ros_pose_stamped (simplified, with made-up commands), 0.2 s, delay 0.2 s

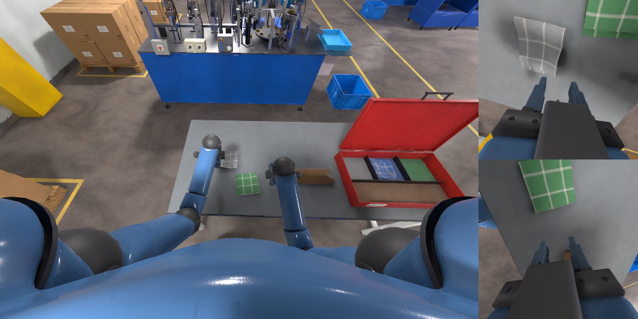R 440 -163 949, 25 -1 -97, 97 5 25, 42. L 555 116 916, 18 0 -98, -98 3 -18, 46. Base. Head 0 58. Camera 99 0 1671, 53 0 -85, 0 -100 0
right_pose: {position: {x: 0.4397, y: -0.1627, z: 0.9488}, orientation: {x: 0.683, y: 0.719, z: 0.086, w: 0.095}}
right_gripper: {position: 0.0418}
left_pose: {position: {x: 0.5546, y: 0.1163, z: 0.9162}, orientation: {x: -0.693, y: 0.715, z: -0.061, w: 0.064}}
left_gripper: {position: 0.0460}
base: {forward: 0.0000, left: 0.0000, turn_left: 0.000}
head: {pan: -0.001, tilt: 1.013}

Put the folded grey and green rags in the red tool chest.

right_pose: {position: {x: 0.4254, y: -0.1114, z: 0.9116}, orientation: {x: 0.677, y: 0.730, z: 0.062, w: 0.064}}
left_pose: {position: {x: 0.5643, y: 0.0963, z: 0.8929}, orientation: {x: -0.689, y: 0.721, z: -0.049, w: 0.048}}
left_gripper: {position: 0.0410}
base: {forward: 0.0000, left: -0.0001, turn_left: 0.000}
